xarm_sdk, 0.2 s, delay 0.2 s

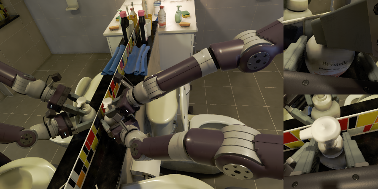R 741 -106 105, 80 -6 -59, -7 -100 1, 43. L 743 -105 59, 68 -69 -23, -71 -70 0, 82. Camera 484 321 616, 21 -69 -69, -98 -17 -13
right.set_servo_cartesian([741.5, -106.1, 105.2, 179.4, -53.6, -3.4])
right.set_gripper_position(385)
left.set_servo_cartesian([743.1, -104.5, 58.8, -179.2, -76.9, -46.4])
left.set_gripper_position(744)

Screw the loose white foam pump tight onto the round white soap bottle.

right.set_servo_cartesian([741.6, -105.0, 103.0, 180.9, -53.3, -11.3])
right.set_gripper_position(548)
left.set_servo_cartesian([743.1, -104.5, 55.8, -179.1, -76.3, -46.5])
left.set_gripper_position(482)
